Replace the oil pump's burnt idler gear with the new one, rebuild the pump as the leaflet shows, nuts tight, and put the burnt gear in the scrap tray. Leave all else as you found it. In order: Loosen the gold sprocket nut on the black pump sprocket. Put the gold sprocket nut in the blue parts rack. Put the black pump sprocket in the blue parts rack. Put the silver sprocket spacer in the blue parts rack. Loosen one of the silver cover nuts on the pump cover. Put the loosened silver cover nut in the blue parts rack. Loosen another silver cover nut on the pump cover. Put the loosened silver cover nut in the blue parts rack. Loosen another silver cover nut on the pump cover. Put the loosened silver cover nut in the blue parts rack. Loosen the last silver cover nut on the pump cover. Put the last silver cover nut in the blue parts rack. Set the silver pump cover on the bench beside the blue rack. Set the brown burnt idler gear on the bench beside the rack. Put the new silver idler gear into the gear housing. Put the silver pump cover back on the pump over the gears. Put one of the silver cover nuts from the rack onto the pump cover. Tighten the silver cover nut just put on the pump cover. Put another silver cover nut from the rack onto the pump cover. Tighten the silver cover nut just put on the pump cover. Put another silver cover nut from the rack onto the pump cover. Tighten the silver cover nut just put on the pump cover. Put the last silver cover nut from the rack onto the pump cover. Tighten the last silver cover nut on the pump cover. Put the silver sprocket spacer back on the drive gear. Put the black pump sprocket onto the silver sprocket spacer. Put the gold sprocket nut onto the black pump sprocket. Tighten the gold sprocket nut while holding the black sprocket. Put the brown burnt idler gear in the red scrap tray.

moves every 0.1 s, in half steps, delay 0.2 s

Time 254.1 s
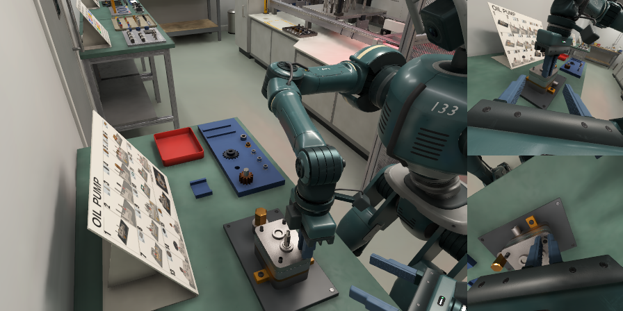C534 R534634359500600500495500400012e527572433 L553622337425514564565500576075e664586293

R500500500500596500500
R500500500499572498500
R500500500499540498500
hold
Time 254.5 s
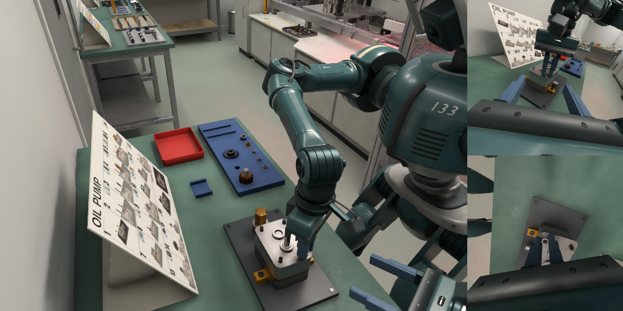C534 R534634359500600500431500428014e527570433 L553622337425514564565500576075e664586293

hold
R500500500500502500510
R500500500500502500506
hold
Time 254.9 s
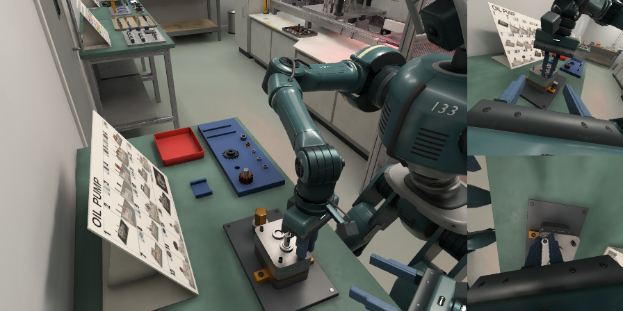C534 R534634359500600500427500432014e527570433 L553622337425514564565500576075e664586293

hold
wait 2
R500476500
R500450500
R500434500500498500500
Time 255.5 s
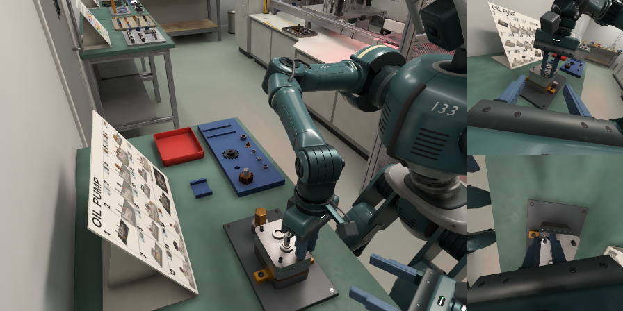C534 R534633359500600500426500432020e527570433 L553622337425514564565500576075e664586293

R499434507500494500500
R496444530501478502500
R492460559501456502500
R487474592500432500500
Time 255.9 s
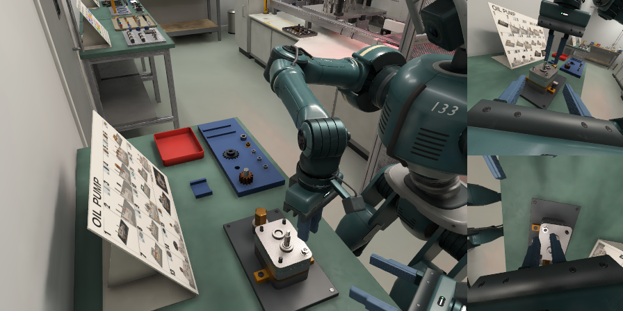C534 R533619360500600499430500429020e528564434 L553622337425514564565500576075e664586293

R485484613500414500500
R483492623501408502500
R483498623503408501500
R483504623503406501500
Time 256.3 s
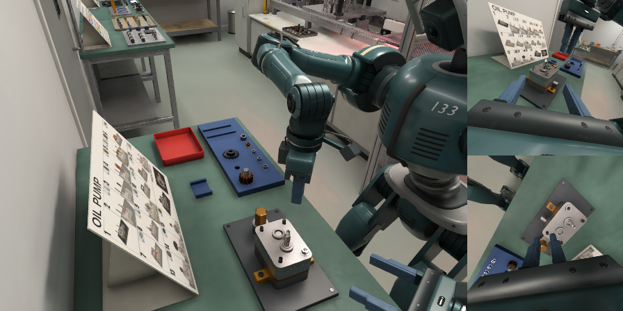C534 R531614382500600499478499402020e521561453 L553622337425514564565500576075e664586293

R483508626503406501500
R484512625503408501500
R484518625503408501500
R483528623503408501500e532534624
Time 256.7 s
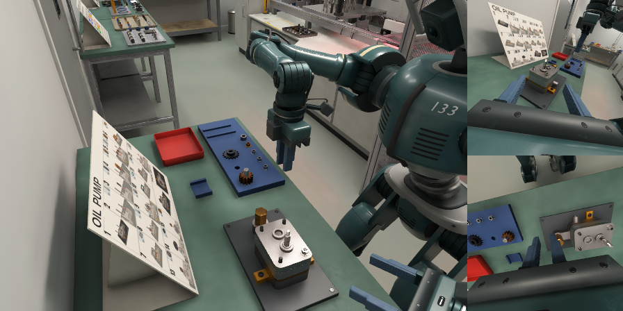C534 R528615409500600500547500412020e518566480 L553622337425514564565500576075e664586293

R482538622503410501503
R485552613503416501500
R487566605503422501500
R491576578503442501500
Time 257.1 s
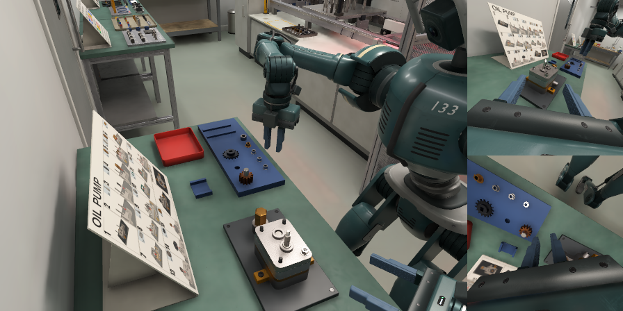C534 R525621436500600499593500463023e525574507 L553622337425514564565500576075e663586293

R494580551503462501500
R497566527503478501500
R499546510
R499528503
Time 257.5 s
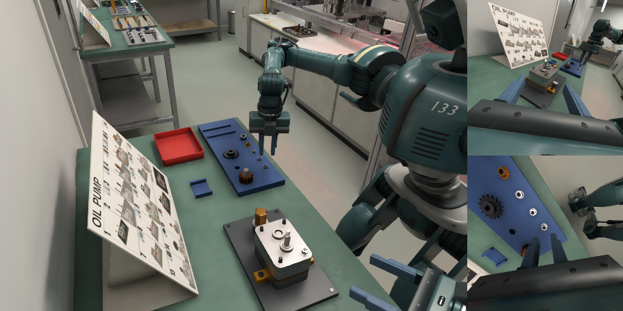C534 R523638451500600500600500501023e536583524 L553622337425514564565500576075e663586293

R500516500
R499508498500500500500
R499506498
hold
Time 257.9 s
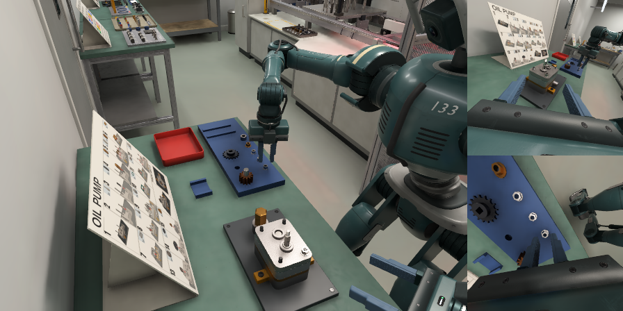C534 R523644452500600500600500503023e537586525 L553622337425514564565500576075e663586293

hold
hold
R500514500
R500528500
R500526500
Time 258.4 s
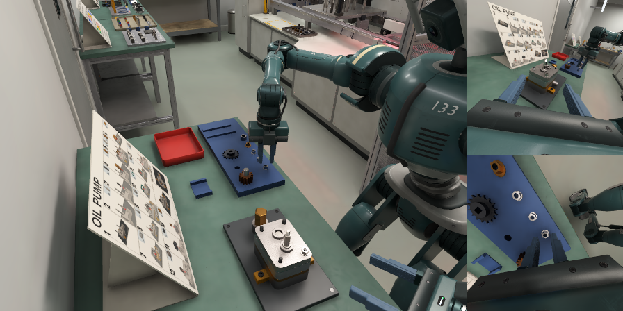C534 R523644451500600500600500503023e537586525 L553622337425514564565500576075e663586293

R500518500
R498510501
R498506501
R500502500
